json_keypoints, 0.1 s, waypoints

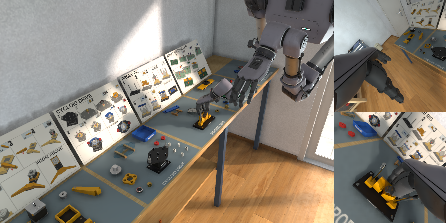R 246 -354 52, 3 1 -100, 47 -88 1, 1, tips 15 38 124, 21 55 125, 5 52 126, -11 49 122, -28 49 110. L 510 96 453, 0 0 -100, -100 0 0, 96, tips 15 12 123, 26 -105 124, 5 -106 125, -16 -106 122, -40 -102 103. Base. Camera 1237 589 911, -52 -67 -52, -78 63 -3
{"right": {"points": [242.9, -354.4, 171.8, 241.5, -344.3, 51.7, 251.4, -363.0, 51.9], "thumb": [14.8, 37.6, 124.5], "index": [21.1, 55.3, 125.5], "middle": [5.0, 52.1, 126.0], "ring": [-10.9, 48.8, 121.9], "little": [-28.4, 48.7, 109.5]}, "left": {"points": [509.5, 95.4, 573.0, 451.5, 95.8, 453.0, 567.5, 96.2, 453.0], "thumb": [15.0, 12.0, 123.1], "index": [25.9, -105.4, 124.4], "middle": [5.0, -106.2, 125.3], "ring": [-16.1, -106.3, 121.7], "little": [-39.7, -102.0, 103.2]}, "base": [0.0, 0.0, 0.000]}

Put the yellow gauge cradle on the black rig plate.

{"right": {"points": [242.9, -354.6, 172.3, 240.9, -343.4, 52.3, 251.9, -364.2, 52.5], "thumb": [14.8, 37.1, 124.3], "index": [21.1, 56.2, 125.5], "middle": [5.0, 52.9, 125.8], "ring": [-10.9, 51.2, 121.8], "little": [-28.4, 50.7, 109.5]}, "left": {"points": [509.5, 95.5, 573.0, 451.5, 95.9, 453.0, 567.5, 96.2, 453.0]}, "base": [0.3, 0.6, 0.000]}
